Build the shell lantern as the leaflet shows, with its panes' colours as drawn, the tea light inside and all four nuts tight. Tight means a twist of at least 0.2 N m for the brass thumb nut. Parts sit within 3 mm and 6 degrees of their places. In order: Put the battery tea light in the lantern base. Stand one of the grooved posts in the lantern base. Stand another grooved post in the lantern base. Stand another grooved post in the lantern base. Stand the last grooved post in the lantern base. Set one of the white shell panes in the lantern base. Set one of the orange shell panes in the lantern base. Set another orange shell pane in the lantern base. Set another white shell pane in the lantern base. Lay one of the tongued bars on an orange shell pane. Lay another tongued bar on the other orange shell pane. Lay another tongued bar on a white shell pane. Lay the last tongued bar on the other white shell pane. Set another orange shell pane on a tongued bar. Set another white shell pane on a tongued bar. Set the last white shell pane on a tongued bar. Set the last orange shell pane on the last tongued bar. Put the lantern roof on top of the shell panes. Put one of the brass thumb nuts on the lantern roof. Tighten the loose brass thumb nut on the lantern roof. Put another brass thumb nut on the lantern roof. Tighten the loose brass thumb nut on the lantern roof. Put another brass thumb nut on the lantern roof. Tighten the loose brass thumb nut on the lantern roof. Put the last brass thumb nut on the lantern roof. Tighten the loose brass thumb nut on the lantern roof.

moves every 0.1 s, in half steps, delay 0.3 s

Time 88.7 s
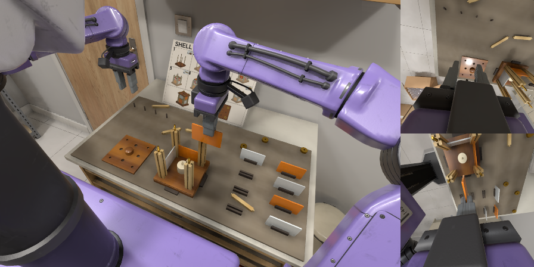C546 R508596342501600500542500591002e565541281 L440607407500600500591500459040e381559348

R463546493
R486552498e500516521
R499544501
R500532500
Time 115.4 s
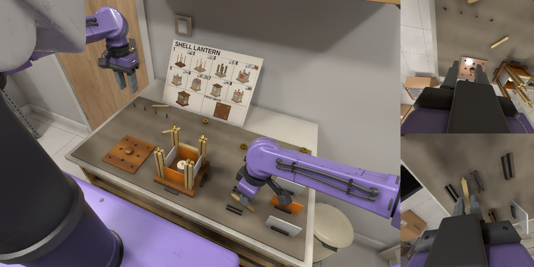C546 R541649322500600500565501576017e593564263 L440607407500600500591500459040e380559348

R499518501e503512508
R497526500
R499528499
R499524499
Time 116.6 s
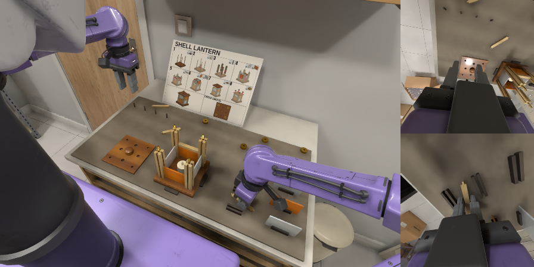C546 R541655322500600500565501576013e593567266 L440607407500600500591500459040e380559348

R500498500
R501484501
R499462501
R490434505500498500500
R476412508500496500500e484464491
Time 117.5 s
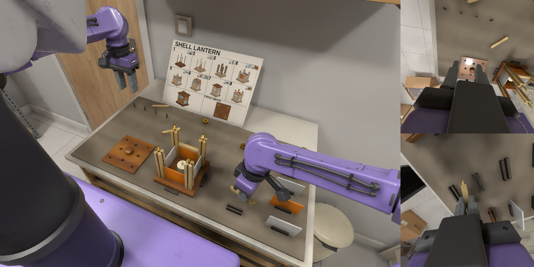C546 R538642323500600500564500577011e592562263 L440607407500600500591500459040e381559348

R436400520500490500500e453448522
R436402517499490501500e450452519
R429410522499488501500e445456528
R418424525499488501500e438460538
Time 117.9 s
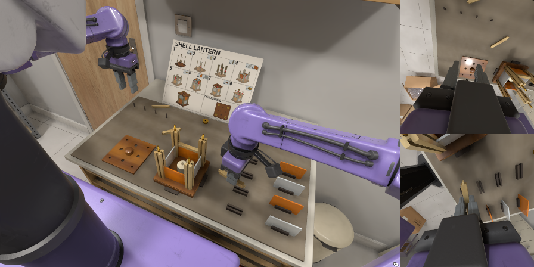C546 R527624327500600500560500580011e585552267 L440607407500600500591500459040e381559348

R402450533500486500500e429468554
R393472535500484500500e424476566
R387490538501482501500e420486570
R390500535501484501500e421494566
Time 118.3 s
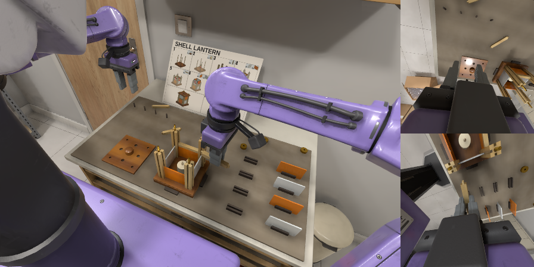C546 R514608331500600499554500584011e575543272 L440607407500600500591500459040e381559348

R409520528501486501500
R436538520501490501500
R465548512
R486550503
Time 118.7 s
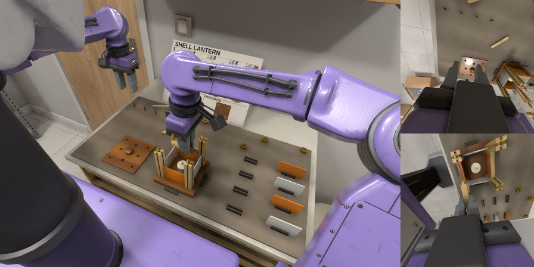C546 R493606337501600499544500590011e560540284 L440607407500600500591500459040e380559348

R499540501
R503528500
R501514501
R500506500
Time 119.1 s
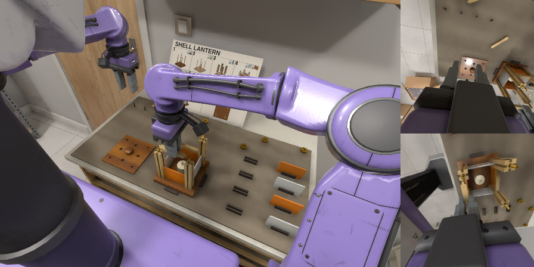C546 R487614339500600499541500591011e553542291 L440607407500600500591500459040e380559348

hold
hold
hold
R504508498500498500500
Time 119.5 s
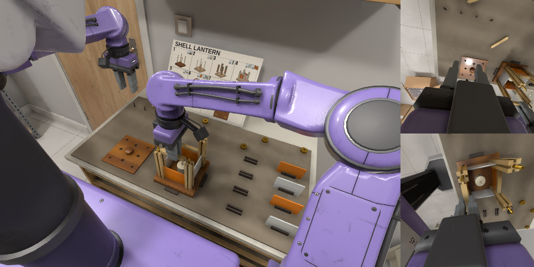C546 R487617339500600500542500591011e553543292 L440607407500600500591500459040e381559348

R506516500
R506516500
R500508500
hold
hold
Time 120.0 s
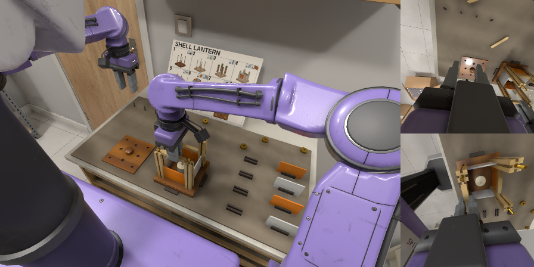C546 R487619339500600500541500591011e554543292 L440607407500600500591500459040e380559348

hold
R500514500e505510507
R500532500
R501552499
R501562501
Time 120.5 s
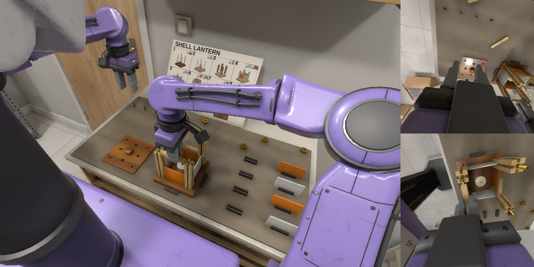C546 R487619339500600500541500591011e554543292 L440607407500600500591500459040e380559348

R501562499
R501554499
R501538499e503518514
R500524500
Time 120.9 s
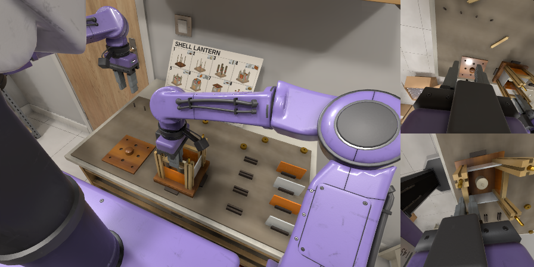C546 R487627339500600500541500591011e554547295 L440607407500600500591500459040e381559348

R500512500
hold
hold
R500502500500500500521
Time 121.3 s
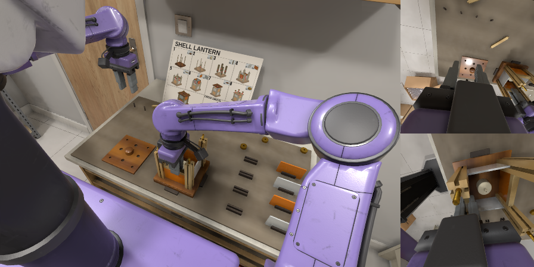C546 R487635339500600500541500591011e554550298 L440607407500600500591500459040e381559348

hold
hold
hold
R501496499 L501500499500502500492
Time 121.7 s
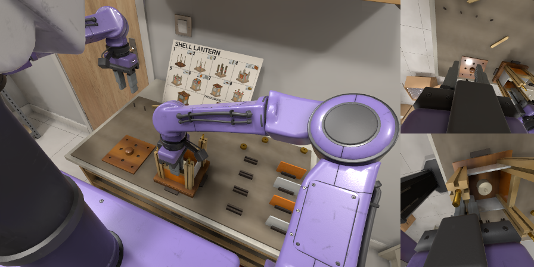C546 R487636339500600500541500591020e554550298 L440607407500600500591500459040e381559348

R500478500 L510512498500506500500
R500454500 L522526496500514500500
R500420503 L542546495500526500500
R501396501e503466467 L556562492500536500500
